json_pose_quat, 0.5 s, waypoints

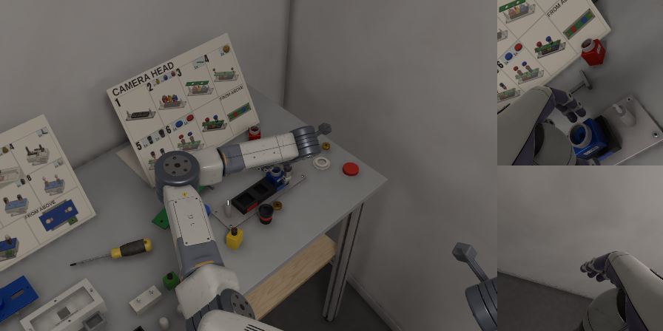R 519 42 274, 0 0 -100, 100 0 0, 96, tips 15 -12 123, 21 106 124, 4 106 125, -13 107 122, -28 104 102. L 352 713 55, 1 0 -100, 42 -91 0, 58, tips 15 -10 125, 24 -83 126, 6 -84 125, -10 -41 64, -21 -39 59. Base. Camera -17 -206 1097, 21 67 -72, 95 -30 0
{"right": {"position": [0.519, 0.042, 0.274], "rotation": [0.000, -0.707, -0.707, 0.000], "gripper": 0.096, "thumb": [0.015, -0.012, 0.123], "index": [0.021, 0.106, 0.124], "middle": [0.004, 0.106, 0.125], "ring": [-0.013, 0.107, 0.122], "little": [-0.028, 0.104, 0.102]}, "left": {"position": [0.352, 0.713, 0.055], "rotation": [0.002, 0.976, 0.215, 0.004], "gripper": 0.058, "thumb": [0.015, -0.010, 0.125], "index": [0.024, -0.083, 0.126], "middle": [0.006, -0.084, 0.125], "ring": [-0.010, -0.041, 0.064], "little": [-0.021, -0.039, 0.059]}, "base": [0.000, 0.000, 0.000]}

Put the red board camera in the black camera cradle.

{"right": {"position": [0.519, 0.042, 0.275]}, "left": {"position": [0.352, 0.785, 0.107], "rotation": [0.002, 0.998, 0.068, 0.003], "gripper": 0.059, "ring": [-0.010, -0.040, 0.066], "little": [-0.021, -0.039, 0.060]}}
